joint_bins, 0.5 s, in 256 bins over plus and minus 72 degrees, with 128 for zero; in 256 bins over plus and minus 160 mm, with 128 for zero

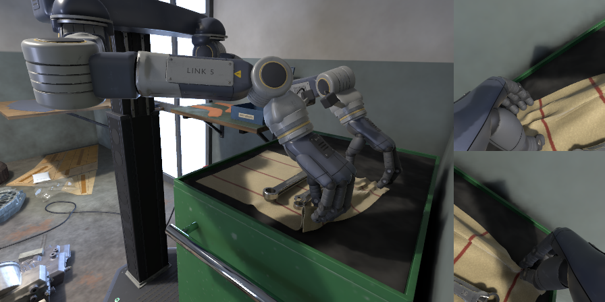R joints 23 82 -89 69 56 -60 56, 658 -82 995, 1 8 -100, 100 0 0, 0, tips 14 40 125, 23 51 126, 4 50 125, -13 47 121, -28 49 109. L joints 24 66 -64 66 39 -67 37, 677 130 987, 2 -9 -100, -100 0 -2, 48, tips 15 -15 124, 21 -78 125, 4 -78 125, -12 -79 122, -28 -81 110. Torso joints 629. Base. Camera 771 -475 1233, -61 71 -34, 75 66 3

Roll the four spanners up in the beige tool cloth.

128 128 128 128 128 128 128 0 128 128 128 128 128 128 128 128 128 128 128 128 128 128 128 128 126 127 127 126 130 128 128 128 128 128 128 128 128 128 128 128 128 128 128 128 128 128 128 128 128 128
